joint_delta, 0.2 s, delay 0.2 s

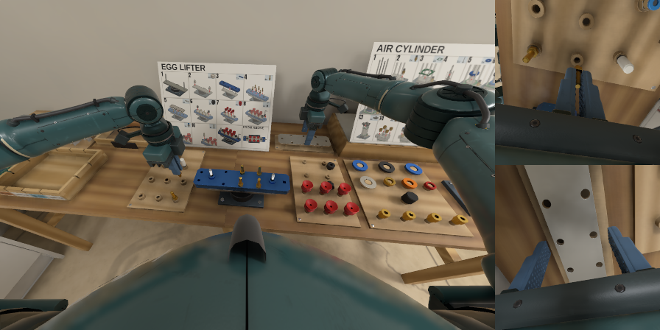R joints 90 22 -105 45 101 -80 -62, 625 -233 42, 0 0 -100, -100 10 0, 72. L joints 81 52 -83 112 84 -92 -36, 427 212 73, 1 0 -100, 100 -9 1, 7. Torso joints 318. Base. Head 0 49. Camera 107 0 455, 66 0 -75, 0 -100 0

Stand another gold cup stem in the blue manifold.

R500500500499500499499500 L573427523490570437567493 T499
